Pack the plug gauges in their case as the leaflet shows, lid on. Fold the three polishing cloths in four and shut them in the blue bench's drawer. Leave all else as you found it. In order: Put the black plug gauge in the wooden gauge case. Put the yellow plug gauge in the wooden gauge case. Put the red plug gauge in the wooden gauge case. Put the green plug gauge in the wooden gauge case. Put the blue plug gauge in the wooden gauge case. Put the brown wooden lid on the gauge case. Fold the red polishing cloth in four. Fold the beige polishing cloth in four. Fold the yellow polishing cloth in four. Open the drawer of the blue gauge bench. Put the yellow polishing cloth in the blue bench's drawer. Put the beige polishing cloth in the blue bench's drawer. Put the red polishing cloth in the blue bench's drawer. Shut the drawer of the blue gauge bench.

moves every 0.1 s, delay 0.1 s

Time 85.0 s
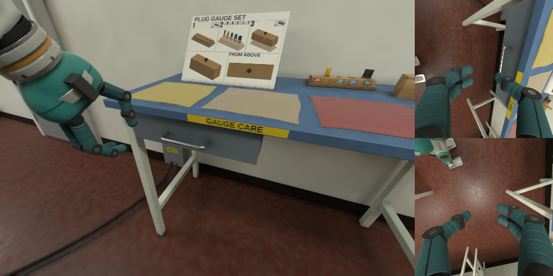C531 R625508227500600501559499581046t500468645i512531647m488531646e616432154 L464536316519585548532448579038t500528646i512473647m488473646e386513271 E520531

L491498494494498502500e554568470
L481494488490498504500e518518495
L476485485487499506500e474464522
L472478486486499507500e462445529
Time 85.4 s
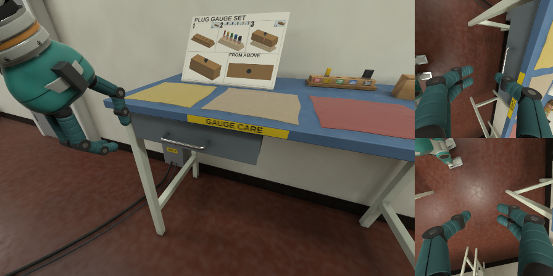C531 R625508227500600501559500581046t500468645i512531647m488531646e616432154 L458533312515591539533458585038t500528646i512473647m488473646e392522268 E520531

L472477487485498506500e470449520
L472479488485499506500e475455513
L471478491485499506500e475454508
L472481493486499506500e476454503
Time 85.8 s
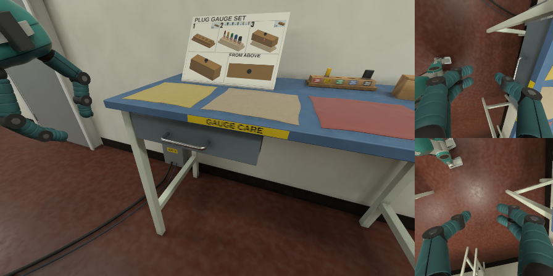C531 R625508227500600501559500581046t500468645i512531647m488531646e616432154 L446524306507598518535480592038t500528646i512473647m488473646e380502274 E520531

L475482495488500505500e479454499
L480486496490500504500e483460496
L485490497493499503500e488469496
L492495499e493482497
